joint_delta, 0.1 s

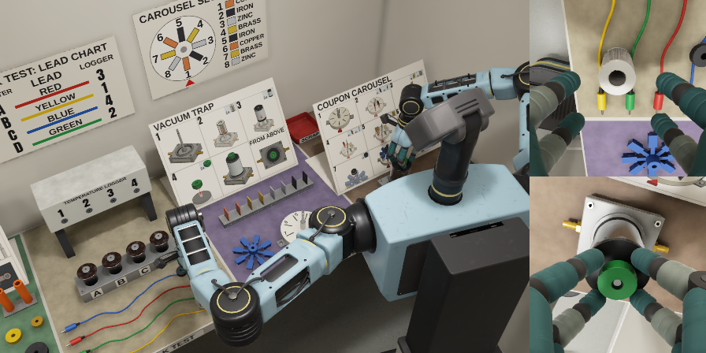R joints 115 32 -125 102 108 -66 118, 465 -128 125, -1 0 -100, 52 -85 0, 19, tips 18 -18 131, 19 18 131, -19 17 131, -19 -18 131. L joints 84 127 -92 120 -91 82 8, 223 538 123, 0 0 -100, 96 27 0, 55, tips 19 36 131, 19 -35 131, -19 -35 131, -19 36 131. Torso joints 704. Base. Camera -628 509 1315, 69 -13 -71, -24 -97 -5

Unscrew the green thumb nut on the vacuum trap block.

R525481467498525521837489t500505500i500494500m500494500r500505500 L500500500500500500500501t500500500i500500500m500500500r500500500
